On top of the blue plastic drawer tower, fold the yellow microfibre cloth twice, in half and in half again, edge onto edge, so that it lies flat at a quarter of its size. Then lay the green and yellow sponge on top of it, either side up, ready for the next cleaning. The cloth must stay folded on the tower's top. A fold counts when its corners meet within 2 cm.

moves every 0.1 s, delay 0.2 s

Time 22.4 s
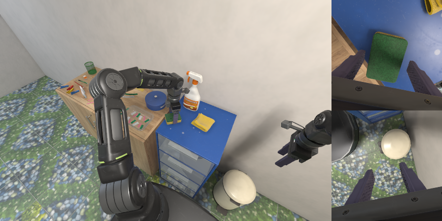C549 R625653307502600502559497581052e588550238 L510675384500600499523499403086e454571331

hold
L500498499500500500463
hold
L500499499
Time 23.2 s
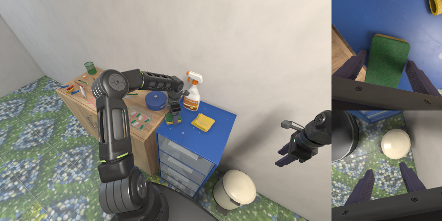C549 R625653307502600502559497581052e588550238 L511678384500600500523500403076e455573332

hold
L500500499500500500496
hold
hold
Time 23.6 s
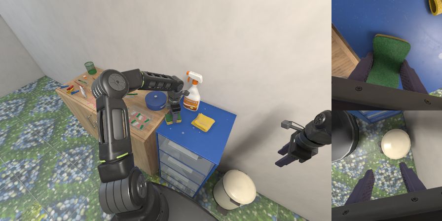C549 R625653307502600502559497581052e588550238 L511678384500600500523500403051e455572332

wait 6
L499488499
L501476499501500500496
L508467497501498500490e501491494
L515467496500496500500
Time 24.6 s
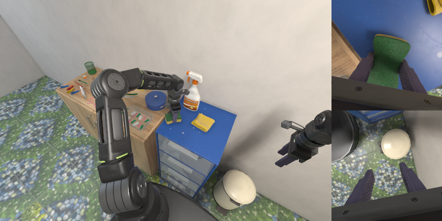C549 R625653307502600502559498581052e588550238 L511674384500600500523500403047e454572331

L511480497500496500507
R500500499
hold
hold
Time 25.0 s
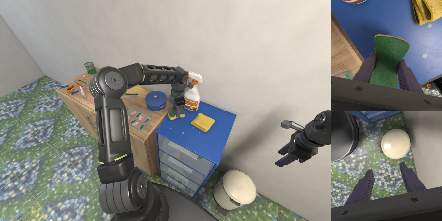C549 R625654307502600502559497581052e588550238 L515664383500600501528501404042e455568329

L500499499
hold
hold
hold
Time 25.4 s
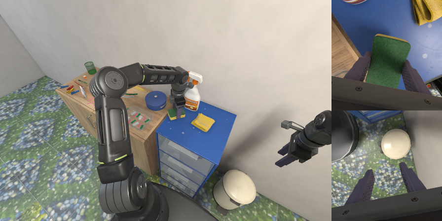C549 R625654307502600502559497581052e588550238 L515664383500600500528500404060e456568329

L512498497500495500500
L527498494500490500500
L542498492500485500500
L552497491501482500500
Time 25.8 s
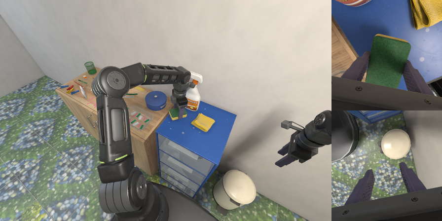C549 R625654307502600502559497581052e588550238 L519664382500600500533500406064e457568330

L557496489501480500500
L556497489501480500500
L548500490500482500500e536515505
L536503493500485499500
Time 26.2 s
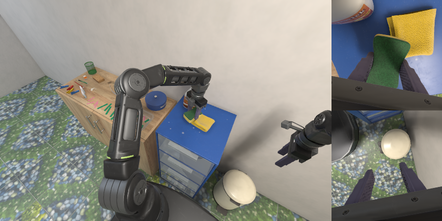C549 R625654307502600502559497581052e588550238 L542663378500600500558501419051e472572333

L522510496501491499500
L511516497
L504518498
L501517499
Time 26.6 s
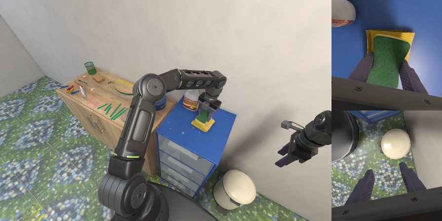C549 R625654307502600502559497581052e588549238 L556666376499600501572501431051e485577334

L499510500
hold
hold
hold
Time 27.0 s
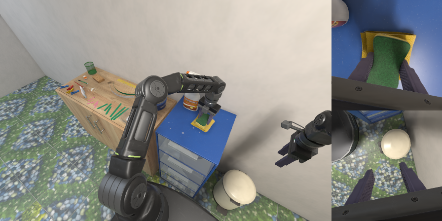C549 R625654307502600502559497581052e588550238 L557672375500600501572501430051e486580335

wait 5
L499499500500500500529
hold
L499500499
hold
hold
hold
